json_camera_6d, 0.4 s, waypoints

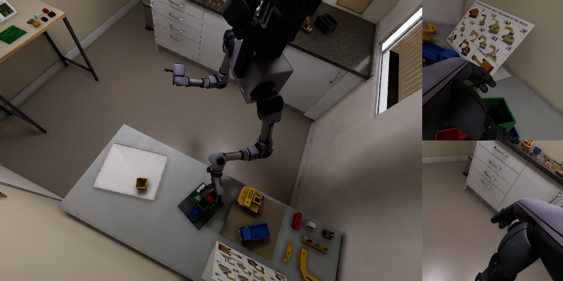R -260 -462 1472, -31 39 87, 11 -89 44, 96, tips 15 -12 123, 26 105 124, 5 106 125, -16 106 122, -40 102 103. L -27 318 1082, -67 71 20, -67 -70 23, 80, tips 15 0 125, 25 -94 126, 5 -95 126, -11 -40 65, -27 -38 59. Base. Camera 1252, 14 -42 -90
{"right": {"position": [-0.260, -0.462, 1.472], "rotation": [-0.945, -0.233, -0.231, 0.113, -0.893, 0.435], "gripper": 0.096, "thumb": [0.015, -0.012, 0.123], "index": [0.026, 0.105, 0.124], "middle": [0.005, 0.106, 0.125], "ring": [-0.016, 0.106, 0.122], "little": [-0.040, 0.102, 0.103]}, "left": {"position": [-0.027, 0.318, 1.082], "rotation": [-0.307, -0.019, -0.951, -0.672, -0.704, 0.231], "gripper": 0.080, "thumb": [0.015, 0.000, 0.125], "index": [0.025, -0.094, 0.126], "middle": [0.005, -0.095, 0.126], "ring": [-0.011, -0.040, 0.065], "little": [-0.027, -0.038, 0.059]}, "base": [0.000, 0.000, 0.000]}

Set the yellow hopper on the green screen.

{"right": {"position": [-0.260, -0.463, 1.472], "rotation": [-0.944, -0.233, -0.232, 0.114, -0.893, 0.435], "gripper": 0.096, "thumb": [0.015, -0.012, 0.123], "index": [0.026, 0.105, 0.124], "middle": [0.005, 0.106, 0.125], "ring": [-0.016, 0.106, 0.122], "little": [-0.040, 0.102, 0.103]}, "left": {"position": [-0.088, 0.271, 1.047], "rotation": [-0.364, -0.092, -0.927, -0.537, -0.793, 0.289], "gripper": 0.079, "thumb": [0.015, 0.000, 0.125], "index": [0.025, -0.093, 0.126], "middle": [0.005, -0.094, 0.126], "ring": [-0.011, -0.040, 0.066], "little": [-0.027, -0.038, 0.059]}, "base": [0.000, 0.000, 0.000]}
